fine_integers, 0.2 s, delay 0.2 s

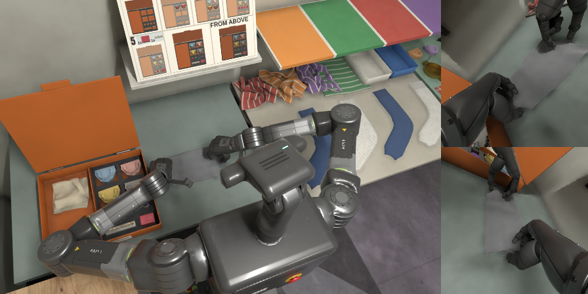R 417 -42 821, 3 5 -100, 57 82 6, 14, tips 15 27 124, 15 68 125, 6 44 74, -9 40 66, -21 39 59. L 406 157 822, 7 -2 -100, -94 35 -7, 33, tips 15 -23 125, 21 -71 125, 4 -71 125, -13 -72 121, -28 -73 109. Base. Camera -114 215 1901, 46 -23 -86, -34 -94 7
41706,-4222,82089,9380,29794,969,1410,1481,2658,12401,1485,6752,12516,586,4383,7387,-947,4024,6585,-2089,3946,5941,40583,15706,82195,-17691,25440,-835,3278,1529,-2303,12467,2079,-7080,12520,415,-7081,12506,-1265,-7169,12121,-2802,-7350,10908,0,0,0

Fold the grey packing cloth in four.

41688,-4214,81658,9381,29790,963,1434,1493,2640,12404,1446,6753,12513,568,4312,7419,-952,4029,6631,-2069,3948,5928,41470,15681,82149,-17686,25447,-849,3262,1533,-2306,12431,2077,-7052,12538,412,-7097,12490,-1261,-7197,12174,-2785,-7366,10982,12,3,-1
